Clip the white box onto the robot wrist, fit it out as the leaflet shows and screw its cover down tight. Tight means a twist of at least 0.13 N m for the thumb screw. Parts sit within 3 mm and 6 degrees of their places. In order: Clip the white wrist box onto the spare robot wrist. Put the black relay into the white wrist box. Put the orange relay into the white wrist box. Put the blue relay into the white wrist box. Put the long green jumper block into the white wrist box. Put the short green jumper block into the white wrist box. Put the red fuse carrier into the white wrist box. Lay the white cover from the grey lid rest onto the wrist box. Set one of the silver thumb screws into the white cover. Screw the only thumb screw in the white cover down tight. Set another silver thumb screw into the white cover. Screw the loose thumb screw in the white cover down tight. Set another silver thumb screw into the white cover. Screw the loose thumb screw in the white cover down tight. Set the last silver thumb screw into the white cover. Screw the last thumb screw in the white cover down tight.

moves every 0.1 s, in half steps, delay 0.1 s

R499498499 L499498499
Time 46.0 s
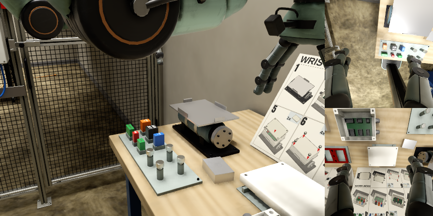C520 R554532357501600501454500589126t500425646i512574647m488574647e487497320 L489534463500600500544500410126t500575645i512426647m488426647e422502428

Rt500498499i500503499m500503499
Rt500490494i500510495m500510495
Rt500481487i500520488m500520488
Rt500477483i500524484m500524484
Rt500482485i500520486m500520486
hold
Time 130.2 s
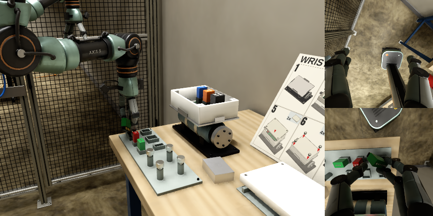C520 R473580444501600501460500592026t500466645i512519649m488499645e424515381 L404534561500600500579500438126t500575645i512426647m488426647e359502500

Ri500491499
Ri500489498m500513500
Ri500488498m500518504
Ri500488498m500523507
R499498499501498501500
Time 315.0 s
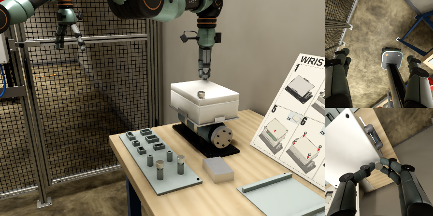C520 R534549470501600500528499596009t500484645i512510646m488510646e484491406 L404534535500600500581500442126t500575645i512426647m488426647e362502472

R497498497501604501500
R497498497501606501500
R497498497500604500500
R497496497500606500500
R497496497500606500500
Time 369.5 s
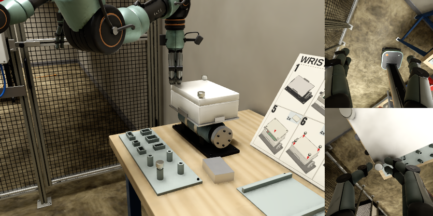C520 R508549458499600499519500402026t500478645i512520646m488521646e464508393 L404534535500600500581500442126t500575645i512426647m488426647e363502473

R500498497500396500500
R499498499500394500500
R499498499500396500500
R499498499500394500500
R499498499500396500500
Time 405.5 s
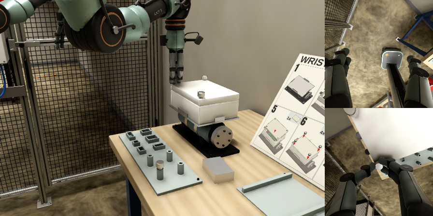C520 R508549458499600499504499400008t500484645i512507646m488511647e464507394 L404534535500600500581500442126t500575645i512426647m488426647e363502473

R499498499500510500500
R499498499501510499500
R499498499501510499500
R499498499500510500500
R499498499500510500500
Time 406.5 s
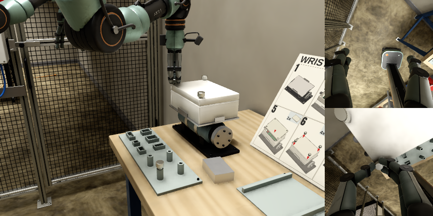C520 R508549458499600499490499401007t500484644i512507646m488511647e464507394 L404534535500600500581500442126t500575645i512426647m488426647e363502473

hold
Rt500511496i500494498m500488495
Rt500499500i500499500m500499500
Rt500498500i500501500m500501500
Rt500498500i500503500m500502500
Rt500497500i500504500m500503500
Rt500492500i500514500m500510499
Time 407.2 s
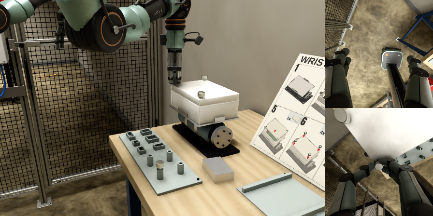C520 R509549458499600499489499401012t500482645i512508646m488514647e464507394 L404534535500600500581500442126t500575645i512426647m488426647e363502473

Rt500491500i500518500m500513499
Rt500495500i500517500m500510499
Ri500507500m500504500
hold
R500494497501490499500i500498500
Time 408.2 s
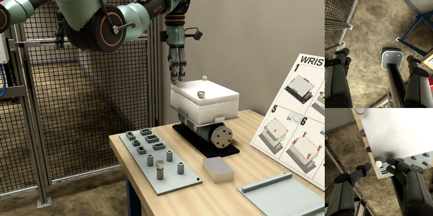C520 R508544458500600499534499406034t500474645i512525646m488525646e464507394 L404534535500600500581500442126t500575645i512426647m488426647e363502473

R482494461499408501500
R480506453499408501500
R477514450500408500500
R478514449500410500500
R483512447499408501500
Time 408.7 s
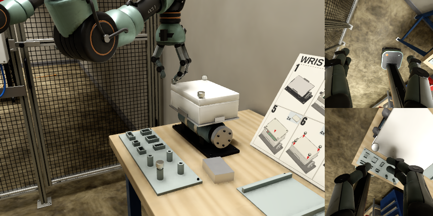C520 R504544448501600499591499458034t500474645i512525646m488525646e460511386 L404534535500600500581500442126t500575645i512426647m488426647e363502473

R487512446499408501500
R491514447500410500500
R491514447500408500500
R491514447499410501500
R490516443499408501500
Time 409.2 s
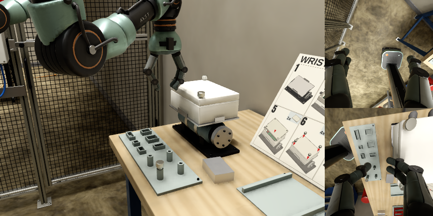C520 R501549433502600499587499550034t500474645i512525646m488525646e458515368 L404534535500600500581500442126t500575645i512426647m488426647e363502473

R488518445499410501500
R490518443500408500500
R493516446500408500500
R495518446499410501500
R495520446499408501500
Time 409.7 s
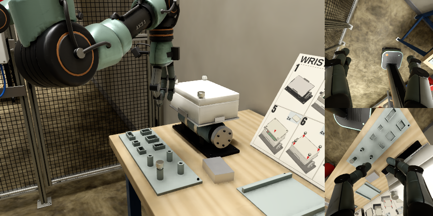C520 R498554418502600500518500598034t500474645i512525646m488525646e459515349 L404534535500600500581500442126t500575645i512426647m488426647e363502473

R495518446500408500500
R495518446500410500500
R497518445499410501500
R498518446499410501500
R495522446500408500500
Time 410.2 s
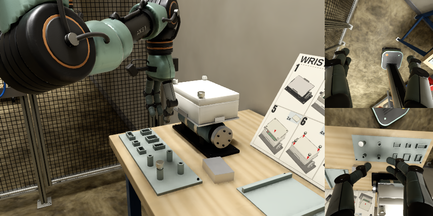C520 R497559404501600500437500577034t500474645i512525646m488525646e463508330 L404534535500600500581500442126t500575645i512426647m488426647e363502473

R494522448501408501500
R497522450501410501500
R498528458500410500500
R499538470500410500500
R498542483500410500500
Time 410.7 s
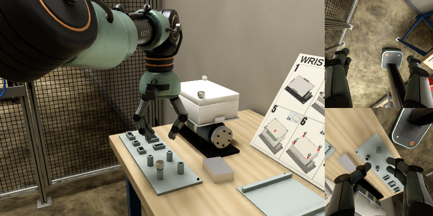C520 R497567390500600501400500501034t500474645i512525646m488525646e466500317 L404533535500600500581500442126t500575645i512426647m488426647e363502473

R496542490500406500500
R497534494500420500500
R499522496499436499500
R497512497500460500500
R497504497500484500500
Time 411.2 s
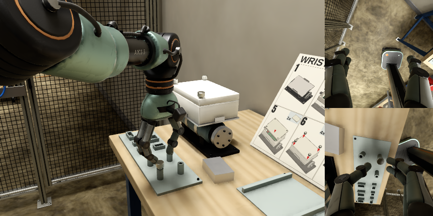C520 R497576388499600500424499435034t500474645i512525646m488525646e462503319 L404534535500600500581500442126t500575645i512426647m488426647e363502473

hold
R499498499
hold
R499502499
R500508500
R500514500
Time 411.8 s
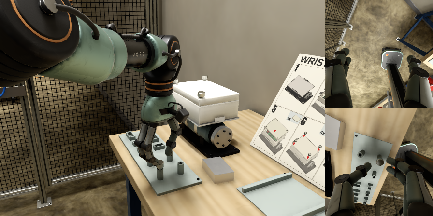C520 R497577388499600500427499432034t500474645i512525646m488525646e461503320 L404534535500600500581500442126t500575645i512426647m488426647e363502473

R497516500501500499500
R497516497
R497512497
R499506499
hold
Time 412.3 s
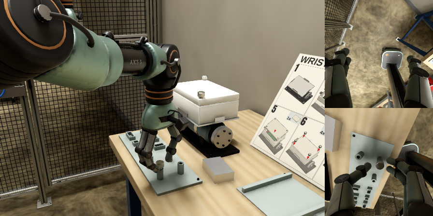C520 R497581388499600500427500432034t500474645i512525646m488525646e459504321 L404534535500600500581500442126t500575645i512426647m488426647e363502473

hold
hold
Rt500504500i500496500m500495500
hold
R500498497
Rt500504501i500497501m500495500
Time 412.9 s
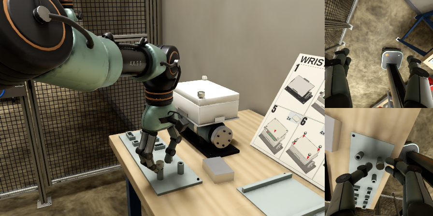C520 R497581388499600500427500432026t500478645i512521646m488521646e459504321 L404534535500600500581500442126t500575645i512426647m488426647e363502473

Rt500504500i500497500m500495500
Rt500504500i500496500m500495500
Rt500505500i500495500m500495500
Rt500505500m500495500
Rt500505500i500496500m500495500
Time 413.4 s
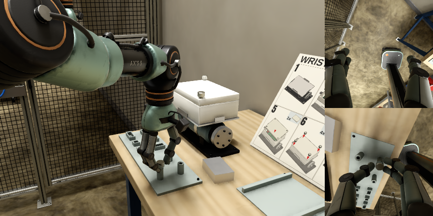C520 R497582388499600500427500432015t500484646i512516646m488515647e459504321 L404534535500600500581500442126t500575645i512426647m488426647e363502473

Rt500499500i500496500m500499500
Rt500499500i500496501
Ri500496500m500500499
Ri500495500
Rt500507498i500496498m500495498
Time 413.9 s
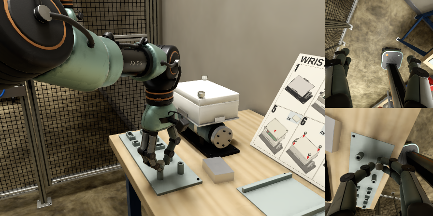C520 R497581388499600500427500432013t500483646i512512647m488514647e459504321 L404534535500600500581500442126t500575645i512426647m488426647e363502473

Rt500512496i500494497m500491497
Rt500513495i500493496m500490497
Ri500492497m500490497
hold
hold
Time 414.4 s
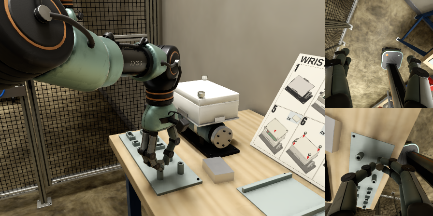C520 R497582388499600500427500432009t500486645i512511646m488513647e459504321 L404534535500600500581500442126t500575645i512426647m488426647e363502473

R497494500
R499490499
R499486499
R499480499
R500472500
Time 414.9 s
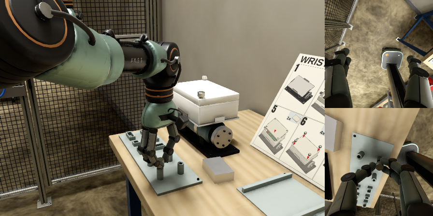C520 R497579388499600500427500432009t500485645i512511646m488513647e461503320 L404534535500600500581500442126t500575645i512426647m488426647e363502473

R499468499
R499470499
R500472500
R500462500
R504448504
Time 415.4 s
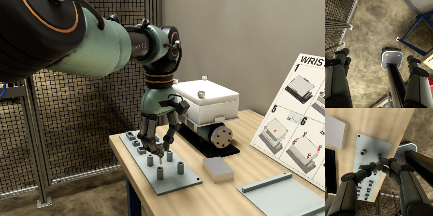C520 R497570388500600500427500432009t500485645i512511646m488513647e466500316 L404534535500600500581500442126t500575645i512426647m488426647e363502473

R515444510501504501500
R528444518501506501500
R538448522500508500500
R543452528500510500500
R546452528500510500500
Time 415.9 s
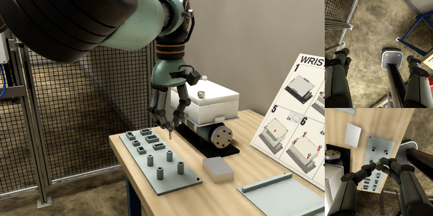C520 R505556394499600501423500437009t500486645i512511646m488513647e480495318 L404534535500600500581500442126t500575645i512426647m488426647e363502473

R546452528500510500500
R543452528500510500500
R543452528500510500500
R546458531500510500500
R549468534
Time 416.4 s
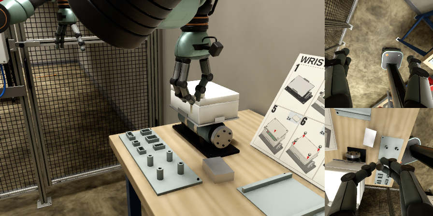C520 R518543402499600501417499444009t500486645i512511646m488513647e491494328 L404533535500600500581500442126t500575645i512426647m488426647e363502473

R552476536500502500500
R553480538
R554482539
R553486541500500497500
R550490543
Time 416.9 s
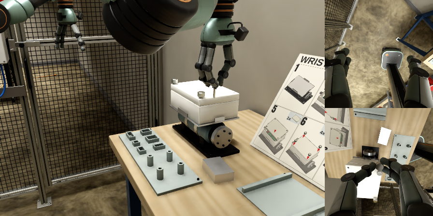C520 R534539413499600501416499445009t500486645i512511646m488513647e495498346 L405534535500600500581500442126t500575645i512426647m488426647e363502473

R547492549t500512495m500488496
R546494553t500514494i500491496m500487495
R543498553t500515493i500490496m500486494
R540502553
R532504544
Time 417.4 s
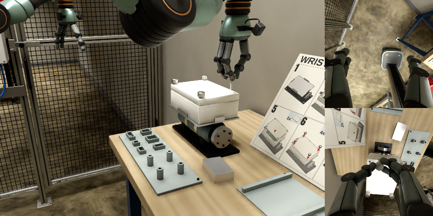C520 R547538428499600500416499445008t500486645i512511646m488513647e497498368 L404534535500600500581500442126t500575645i512426647m488426647e363502473

R521504533
R512502519t500512495i500492497m500488495
R506500506t500511496i500493498m500489496
Rt500510496i500494498m500490496
hold
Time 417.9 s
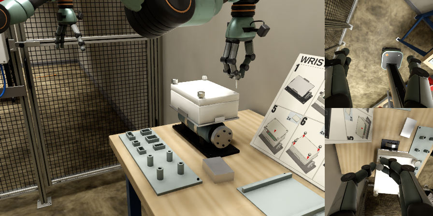C520 R550540433499600501416500445009t500486645i512511647m488513647e497497375 L404534535500600500581500442126t500575645i512426647m488426647e363502472

hold
R496500499
R496502499500500503500
R496506496
R496506496500500503500
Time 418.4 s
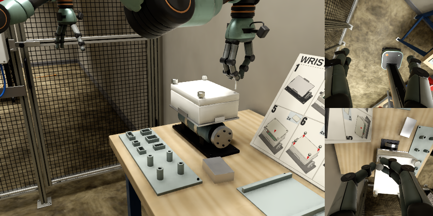C520 R550541433498600501416499445009t500486645i512511647m488513647e497497375 L404534535500600500581500442126t500575645i512426647m488426647e363502473

R496506496500500503500
R497502497500500503500
R497500497
hold
hold
R497500497
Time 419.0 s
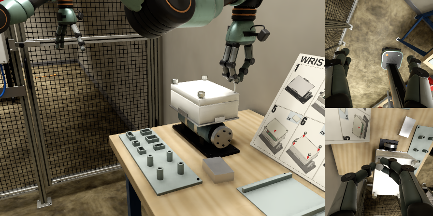C520 R550542432496600500416497445009t500486645i512511647m488513647e497497375 L404534535500600500581500442126t500575645i512426647m488426647e363502472

R497502497
R497504497
R497504497
R497506497
R499508499
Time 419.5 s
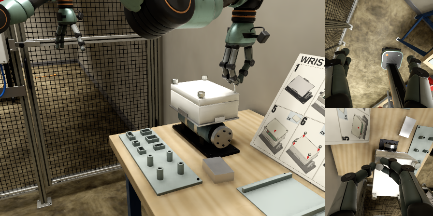C520 R549543432496600500416497445009t500486645i512511647m488513647e497497375 L404534535500600500581500442126t500575645i512426647m488426647e363502472

R499508499
R497508500
R496508499
R497508497
R497506497
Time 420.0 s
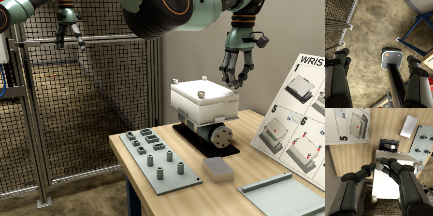C520 R549546432496600500416497445009t500486645i512511647m488513647e496497375 L404534535500600500581500442126t500575645i512426647m488426647e363502472

R499506499
R499504499
R499502499
R497502497
R497502497
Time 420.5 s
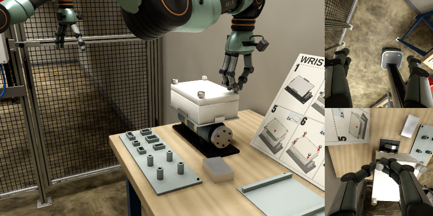C520 R550548432496600500416497445009t500485645i512510646m488513647e496498375 L404534535500600500581500442126t500575645i512426647m488426647e363502472

Ri500495498m500489496
R497496497t500513494i500493497m500487494
Rt500514494
hold
hold
